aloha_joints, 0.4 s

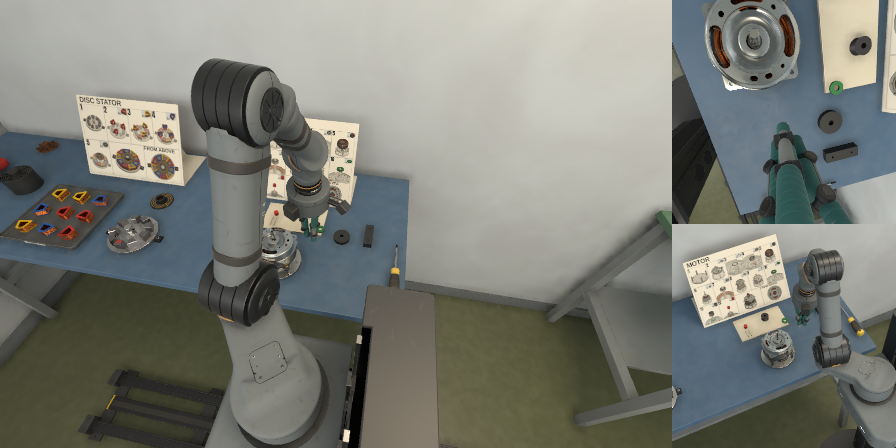R joints 52 49 16 131 -2 33 -147, 116 -414 157, 4 -8 -100, 54 -84 9, 11. Torso joints 855. Base. Camera -46 92 815, 12 -64 -76, -98 -18 0
[0.913, 0.847, 0.283, 2.283, -0.042, 0.585, -2.569, 0.09, 0.855, 0.000, 0.000, 0.000]

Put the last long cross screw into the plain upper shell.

[0.723, 0.956, 0.227, 2.466, 0.081, 0.449, -2.741, 0.06, 0.855, 0.000, 0.000, 0.000]
